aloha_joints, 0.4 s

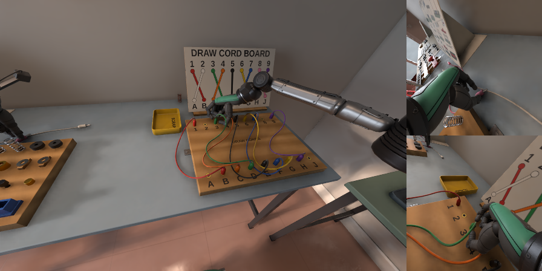R joints 103 52 -89 81 116 -53 -16, 634 -170 828, -17 26 -95, 76 65 5, 15, tips 17 26 107, 17 68 107, 7 44 74, -10 41 63, -22 39 57. L joints 108 59 -93 71 55 -82 84, 648 509 828, 1 0 -100, -36 -93 0, 5, tips 15 -32 124, 16 -62 125, 6 -44 74, -10 -40 65, -22 -39 60. Torso joints 129. Base. Camera 214 -18 1166, 71 -18 -69, -19 -98 6
[1.880, 1.027, -1.630, 1.235, 0.952, -1.438, 1.466, 0.06, 0.015, -0.032, 0.124, 0.016, -0.062, 0.125, 0.006, -0.044, 0.074, -0.010, -0.040, 0.065, -0.022, -0.039, 0.060, 1.798, 0.903, -1.560, 1.407, 2.020, -0.921, -0.280, 0.16, 0.017, 0.026, 0.107, 0.017, 0.068, 0.107, 0.007, 0.044, 0.074, -0.010, 0.041, 0.063, -0.022, 0.039, 0.057, 0.129, 0.000, 0.000, 0.000]

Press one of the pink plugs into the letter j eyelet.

[1.850, 1.023, -1.631, 1.229, 0.944, -1.414, 1.483, 0.07, 0.015, -0.032, 0.124, 0.016, -0.062, 0.125, 0.006, -0.044, 0.074, -0.010, -0.040, 0.066, -0.021, -0.039, 0.059, 1.830, 0.875, -1.517, 1.306, 2.048, -1.017, -0.319, 0.14, 0.017, 0.026, 0.106, 0.017, 0.067, 0.107, 0.007, 0.043, 0.073, -0.010, 0.041, 0.065, -0.021, 0.039, 0.059, 0.130, 0.000, 0.000, 0.000]
